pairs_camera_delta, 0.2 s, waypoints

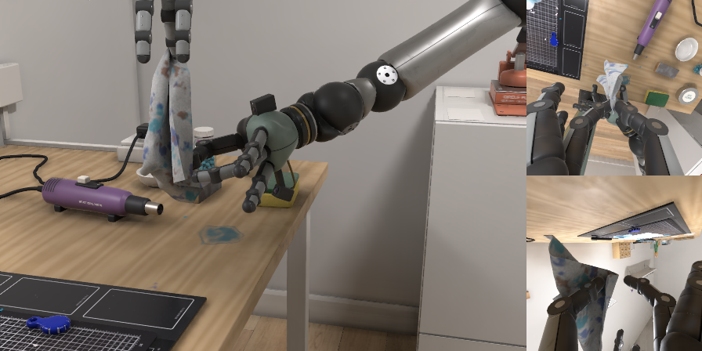R -85 -7 817, -82 38 -44, 55 26 -80, 28, tips 0 -24 145, 23 103 129, 0 22 146, -23 102 130. L -108 -167 806, 1 95 30, 9 -30 95, 0, tips 0 9 145, 23 -77 145, 0 -6 148, -23 -78 145. Camera 366, -1 -95 -31

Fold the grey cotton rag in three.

R: position x=+0 y=+0 z=+0 grip=+1 thumb thumb_x=+0 thumb_y=+0 thumb_z=+0 index index_x=+0 index_y=-1 index_z=+0 middle middle_x=+0 middle_y=+0 middle_z=+0 ring ring_x=+0 ring_y=+1 ring_z=+0 | L: position x=+0 y=+0 z=+0 thumb thumb_x=+0 thumb_y=-24 thumb_z=-13 index index_x=+0 index_y=+0 index_z=-1 middle middle_x=+0 middle_y=+36 middle_z=-25 ring ring_x=+0 ring_y=+0 ring_z=+0
